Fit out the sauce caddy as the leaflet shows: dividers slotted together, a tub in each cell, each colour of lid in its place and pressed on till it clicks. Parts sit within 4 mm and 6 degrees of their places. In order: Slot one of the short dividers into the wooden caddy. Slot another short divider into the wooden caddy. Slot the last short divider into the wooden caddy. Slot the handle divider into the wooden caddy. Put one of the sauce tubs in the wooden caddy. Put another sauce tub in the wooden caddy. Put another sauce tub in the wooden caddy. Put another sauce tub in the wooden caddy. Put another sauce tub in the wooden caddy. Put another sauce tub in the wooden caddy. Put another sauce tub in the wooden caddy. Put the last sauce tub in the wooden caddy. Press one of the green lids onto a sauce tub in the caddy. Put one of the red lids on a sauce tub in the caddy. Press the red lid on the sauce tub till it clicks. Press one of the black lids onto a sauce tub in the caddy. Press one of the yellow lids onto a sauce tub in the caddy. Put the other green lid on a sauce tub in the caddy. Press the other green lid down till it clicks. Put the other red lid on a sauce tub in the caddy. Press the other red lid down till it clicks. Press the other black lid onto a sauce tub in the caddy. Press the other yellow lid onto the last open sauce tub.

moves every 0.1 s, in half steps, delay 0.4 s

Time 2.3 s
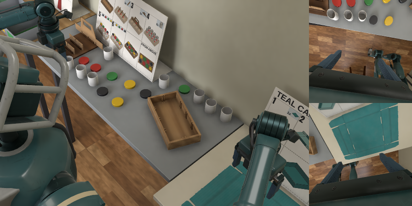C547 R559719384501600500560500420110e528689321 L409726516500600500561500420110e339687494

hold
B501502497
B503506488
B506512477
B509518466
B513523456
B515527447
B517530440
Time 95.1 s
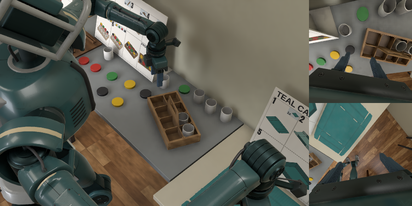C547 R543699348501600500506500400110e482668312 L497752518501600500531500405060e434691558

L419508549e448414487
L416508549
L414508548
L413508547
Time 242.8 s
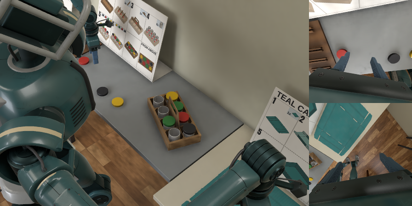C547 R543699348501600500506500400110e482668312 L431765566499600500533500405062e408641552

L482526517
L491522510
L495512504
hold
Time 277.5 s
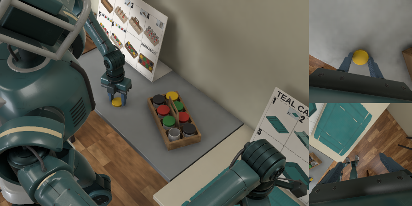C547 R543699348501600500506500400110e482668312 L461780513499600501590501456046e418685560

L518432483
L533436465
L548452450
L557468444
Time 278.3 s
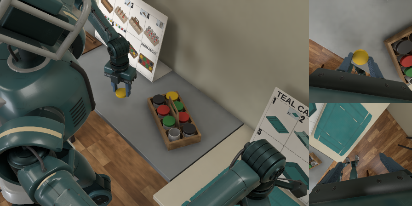C547 R543699347501600500506500400110e482668312 L467761506499600500590501456046e420683560

L563482439498500499500e599516463
L565482440e599496468
L566484441e596486466
L567486439e595474463
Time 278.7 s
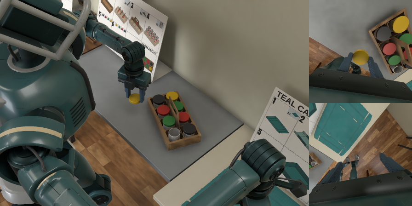C547 R543699348501600500506500400110e482668312 L481755493500600501590500456046e432714549

L567488439e589470461
L568488442e578472456
L562496448e563478456
L552506458
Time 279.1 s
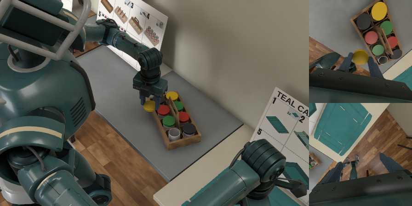C547 R543699348501600500506500400110e482668312 L495752480500600500590500456046e454715541

L534516475
L519522489
L508516498
hold
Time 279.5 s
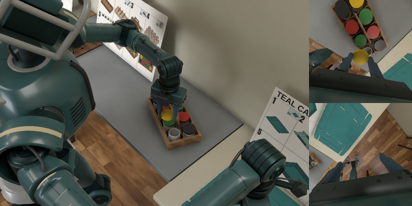C547 R543699348501600500506500400110e482668312 L510750468500600500590500456046e471709531

hold
hold
hold
L498510499
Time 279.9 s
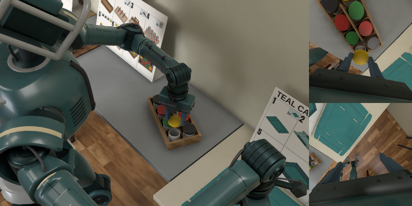C547 R543699348501600500506500400110e482668312 L515753464500600500590500456046e474710527

L499518497
L499528497
L498532499
L498536499
L500536500
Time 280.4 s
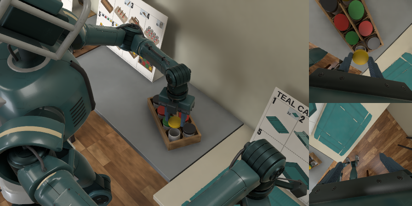C547 R543699348501600500506500400110e482668312 L515755464500600500590500456046e474711527

L500530500
L500522500
hold
L500502500
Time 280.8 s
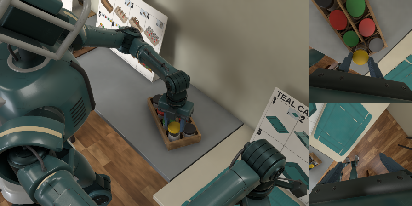C547 R543699348501600500506500400110e482668312 L514762464500600500590500456046e473713527

L500500500
hold
hold
hold
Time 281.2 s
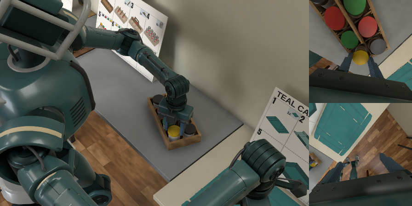C547 R543699348501600500506500400110e482668312 L515766464500600500590500456046e472715526

L500502500502500501500
hold
L503502499
L502504501
L500504500
L500504500
hold
L500504500
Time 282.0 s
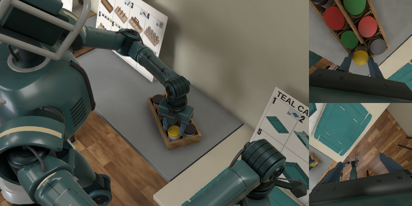C547 R543699348501600500506500400110e482668312 L515766464500600501590500456046e472715526

hold
L500504500
L500504500
L500504500
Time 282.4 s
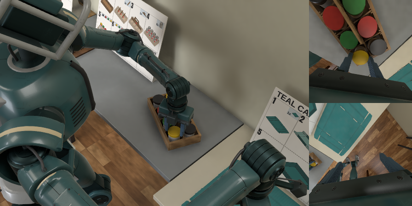C547 R543699348501600500506500400110e482668312 L515767464500600501590500456046e472715526

hold
L500504500
hold
L500506500
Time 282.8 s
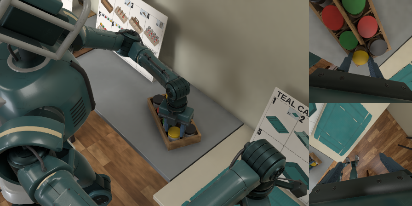C547 R543699348501600500506500400110e482668312 L515768464500600501590500456046e472716526

L500506500
L500506500
L500508500
L500510500
L502512501
hold
L500514500
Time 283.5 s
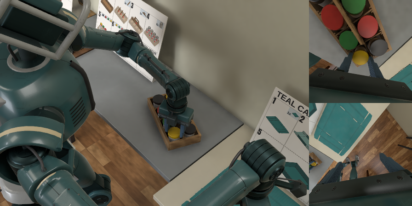C547 R543699348501600500506500400110e482668312 L515768464500600501590501456046e472716525

L500500500
hold
L502502501
hold
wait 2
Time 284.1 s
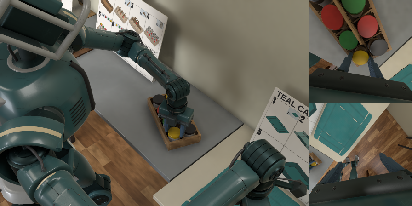C547 R543699348501600500506500400110e482668312 L515768464500600501590501456046e472716525

L499498502
L499496502
L499496502
hold
L499498502
L499500504
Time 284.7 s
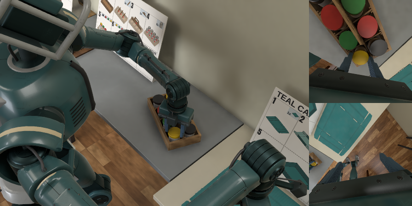C547 R543699348501600500506500400110e482668312 L515768464500600501590501456046e471716526

L501502503
L500504500
hold
L500504500
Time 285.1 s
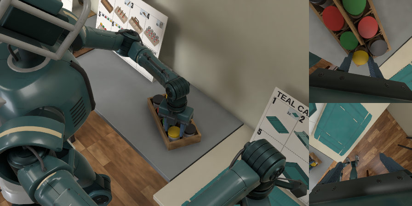C547 R543699348501600500506500400110e482668312 L515768464500600501590500456046e471716526

hold
hold
hold
L500502500500500500514
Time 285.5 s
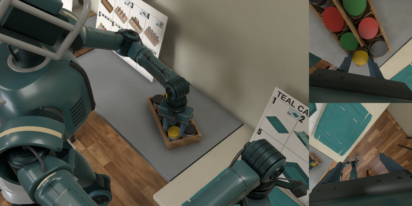C547 R543699348501600500506500400110e482668312 L515768465500600501590500456046e471716526

L500502500500500500505
hold
hold
L498494499
L498482499
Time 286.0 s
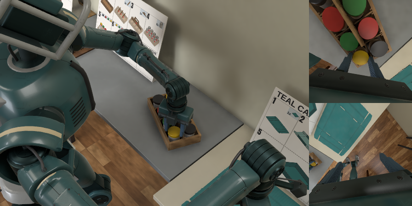C547 R543699348501600500506500400110e482668312 L515768465500600501590501456052e471716526

L500468500
L500454500
L500444500500504500500
L502438501500510500500
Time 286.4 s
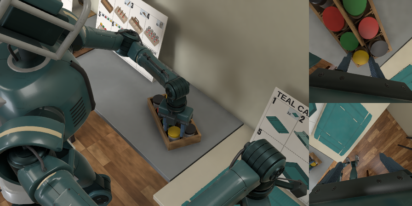C547 R543699348501600500506500400110e482668312 L514768464500600501590500456051e471716526

L503436509500518500500
L505440521499528502500
L506446531499536502540
L508450539500538500540e501448534
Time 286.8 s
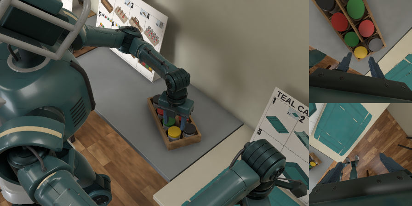C547 R543699348501600500506500400110e482668312 L514757465500600501589500454051e473713527

L509456547500536500540e498440539
L510458550500536500540
L509460552502536501538
L511460551500536500500
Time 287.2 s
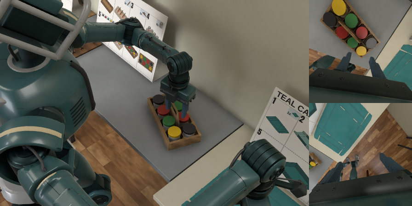C547 R543699348501600500506500400110e482668312 L515744469500600500576500435059e474707530

L512460549500536500500
L510462546500534500500
L507468536500528500500
L505478528502520501500
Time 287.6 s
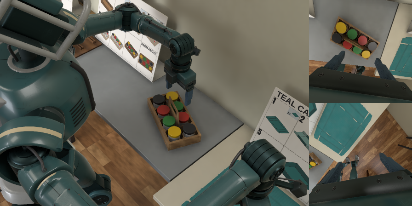C547 R543699348501600500506500400110e482668312 L517735480500600500556500417095e472697538

L503488517502512501500
hold
hold
L500500500
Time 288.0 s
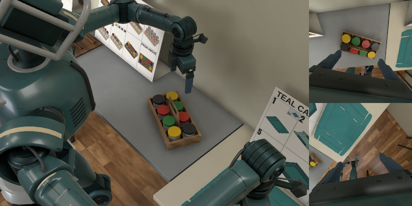C547 R543699348501600500506500400110e482668312 L519728489500600500535500406110e469692543

hold
hold
hold
hold
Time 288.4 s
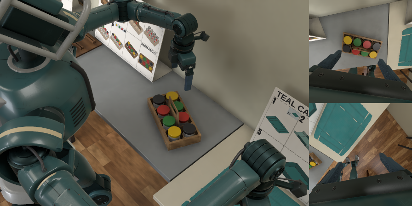C547 R543699348501600500506500400110e482668312 L519727491500600500532501405110e468691543

hold
hold
hold
hold
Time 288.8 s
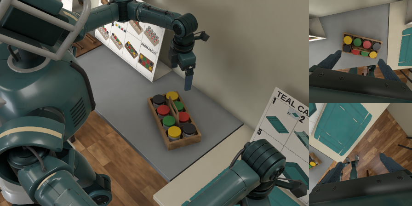C547 R543699348501600500506500400110e482668312 L519727491500600501532501405110e468691543

hold
hold
hold
hold
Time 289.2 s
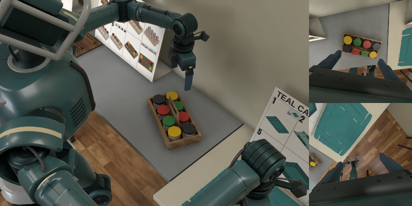C547 R543699348501600500506500400110e482668312 L519727491500600501532501405110e468691543

done
